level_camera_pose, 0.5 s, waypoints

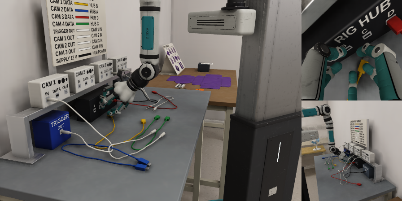R -188 349 1078, -72 66 22, 63 76 -19, 46, tips 0 -29 146, 27 -9 146, 17 27 147, -17 27 147, -27 -9 147. Base. Camera 401, 0 29 96, 100 0 0
R453587520428566522563576481046t500500500i500500500m500500500r500500500l500500500 B500500500

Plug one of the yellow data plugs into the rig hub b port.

R454587519430568521565574481046t500498500i502500500m500498500r499498500l498499500
